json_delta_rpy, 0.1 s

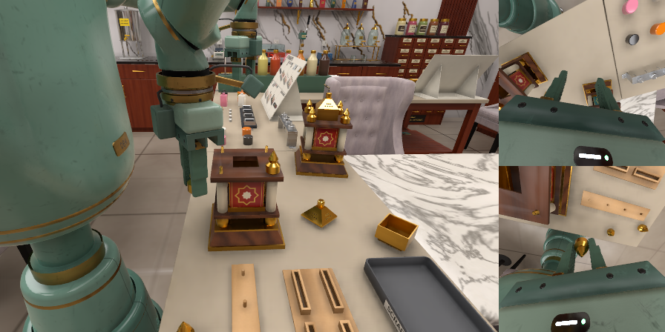R 273 -86 187, 0 0 -100, 44 -90 0, 25. L 364 332 250, 0 0 -100, 57 82 0, 54. Base. Camera 325 -437 386, 7 89 -44, 100 -7 2

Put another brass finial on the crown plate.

{"right": {"position": {"x": 1.7, "y": 4.2, "z": 5.6}, "rotation": {"roll": 0.1, "pitch": -0.3, "yaw": 4.2}, "grip": 0.17}}
